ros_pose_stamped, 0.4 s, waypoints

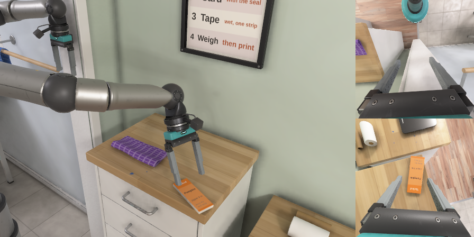R 307 -683 1081, -12 -38 -92, -94 34 -2, 70. L 399 -39 1220, 0 0 -100, 0 100 0, 80. Camera -252 -1021 1617, 72 50 -48, 58 -82 3
right_pose: {position: {x: 0.3066, y: -0.6828, z: 1.0805}, orientation: {x: 0.561, y: -0.802, z: 0.127, w: 0.161}}
right_gripper: {position: 0.0699}
left_pose: {position: {x: 0.3989, y: -0.0393, z: 1.2202}, orientation: {x: 0.001, y: -1.000, z: 0.000, w: 0.000}}
left_gripper: {position: 0.0800}

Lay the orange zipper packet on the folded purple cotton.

right_pose: {position: {x: 0.3047, y: -0.6867, z: 1.0705}, orientation: {x: 0.561, y: -0.802, z: 0.127, w: 0.162}}
left_pose: {position: {x: 0.3990, y: -0.0393, z: 1.2202}, orientation: {x: 0.001, y: -1.000, z: 0.000, w: 0.000}}
